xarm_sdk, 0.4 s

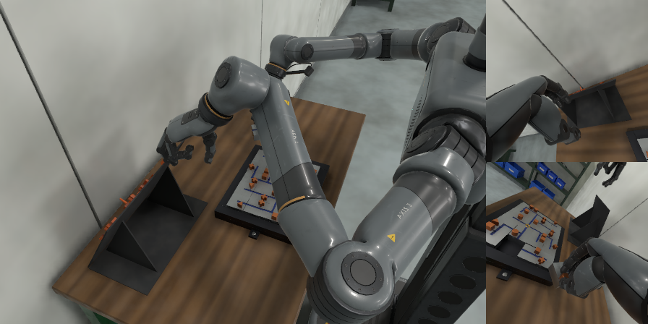R 515 -79 115, 3 9 -100, 20 98 9, 5, tips 17 36 123, 25 59 125, 6 56 124, -14 42 56. L 530 300 293, 0 0 -100, -94 -34 0, 52, tips 17 -13 124, 27 -81 125, 6 -81 125, -13 -40 66. Base. Camera 194 770 836, 30 -65 -70, -91 -41 -1
right.set_servo_cartesian([514.8, -79.4, 114.5, 174.7, 0.5, 168.4])
right.set_gripper_position(45)
right.move_thumb(16.6, 35.7, 122.8)
right.move_index(24.6, 58.9, 124.6)
right.move_middle(5.6, 55.7, 124.3)
right.move_ring(-13.5, 42.4, 56.1)
left.set_servo_cartesian([530.0, 299.7, 293.1, 180.0, 0.0, -69.9])
left.set_gripper_position(458)
left.move_thumb(16.8, -12.7, 123.6)
left.move_index(26.6, -80.8, 124.9)
left.move_middle(5.6, -81.1, 124.8)
left.move_ring(-13.1, -40.1, 66.5)
base.move(0.0, 0.0, 0.0)

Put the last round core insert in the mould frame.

right.set_servo_cartesian([447.7, -49.3, 115.1, 172.3, -0.1, 203.1])
right.set_gripper_position(0)
right.move_thumb(20.6, 55.7, 114.8)
right.move_index(23.6, 44.9, 119.6)
right.move_middle(5.6, 45.0, 118.7)
right.move_ring(-13.3, 41.7, 56.6)
left.set_servo_cartesian([530.0, 299.8, 293.4, 180.0, 0.1, -70.1])
left.move_thumb(16.7, -12.8, 123.6)
left.move_index(26.7, -81.4, 124.9)
left.move_middle(5.6, -81.8, 124.8)
left.move_ring(-13.2, -40.1, 66.6)
